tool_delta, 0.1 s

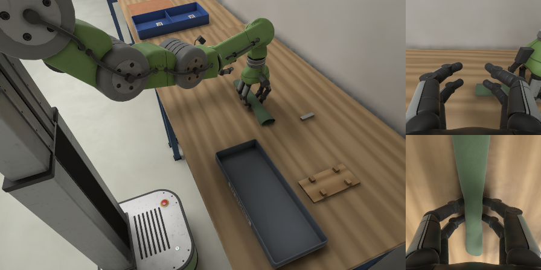R 137 619 741, 0 100 -1, -95 0 -32, 29, tips 19 -22 147, 18 23 148, -18 22 148, -18 -22 148. L 56 528 868, 92 26 31, 32 0 -95, 40, tips 18 28 147, 18 -28 147, -18 -28 147, -18 28 146. Base. Camera 1498, -6 73 68, 100 8 0

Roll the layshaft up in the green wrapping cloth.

R500500498500500500485t500502499i500495499m500496499r500504499 L500500500500500500501t500500500i500500500m500500500r500500500 B500500500
